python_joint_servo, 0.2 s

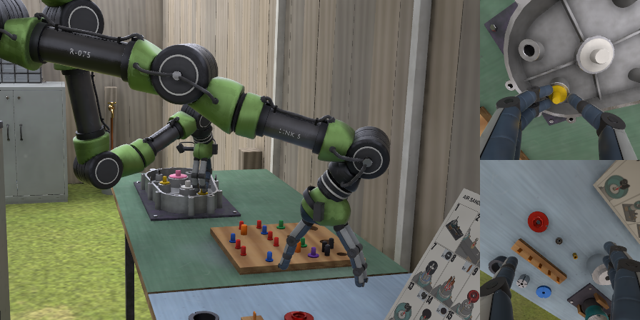R joints 3 72 3 11 -114 18, 706 -236 134, 0 -1 -100, 94 -34 0, 126, tips 0 -75 146, 12 74 147, -12 74 147. L joints 47 4 112 -19 -85 -150, 361 560 76, 0 -6 -100, 17 98 -6, 22, tips 0 20 146, 12 -19 146, -12 -19 146. Torso joints 655. Base. Camera 668 -1392 567, -10 97 -20, 99 11 3
right.servo_j([0.056, 1.264, 0.058, 0.198, -1.991, 0.310])
right.gripper.move(0.126)
right.move_thumb(0.000, -0.075, 0.146)
right.move_index(0.012, 0.074, 0.147)
right.move_middle(-0.012, 0.074, 0.147)
left.servo_j([0.818, 0.071, 1.963, -0.325, -1.477, -2.616])
left.gripper.move(0.022)
left.move_thumb(0.000, 0.020, 0.146)
left.move_index(0.012, -0.019, 0.146)
left.move_middle(-0.012, -0.019, 0.146)
torso.move(0.655)
base.move(0.000, 0.000, 0.000)

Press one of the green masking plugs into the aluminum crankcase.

left.servo_j([0.819, 0.074, 1.974, -0.324, -1.491, -2.622])
left.move_thumb(0.000, 0.020, 0.145)
